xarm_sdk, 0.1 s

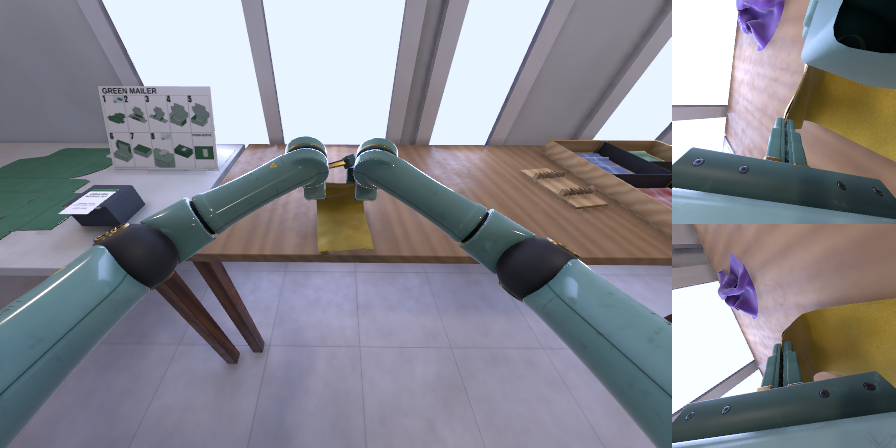R 761 -66 111, 75 4 -66, -66 4 -75, 2. L 760 47 115, 75 -4 -66, -66 -4 -75, 2. Base. Head 0 42. Camera 219 0 449, 74 0 -67, 0 -100 0
right.set_servo_cartesian([760.9, -66.3, 111.4, -131.7, 3.0, -89.8])
right.set_gripper_position(17)
left.set_servo_cartesian([760.5, 46.5, 115.2, -131.5, -3.3, -89.9])
left.set_gripper_position(13)
base.move(0.0, 0.0, 0.0)
head.move(0.0, 42.0)

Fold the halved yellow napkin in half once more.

right.set_servo_cartesian([742.3, -68.4, 97.4, -133.7, 2.9, -90.0])
right.set_gripper_position(1)
left.set_servo_cartesian([735.0, 43.8, 102.0, -134.0, -3.2, -90.2])
left.set_gripper_position(0)
base.move(-0.2, 0.0, 0.0)
head.move(0.1, 42.0)
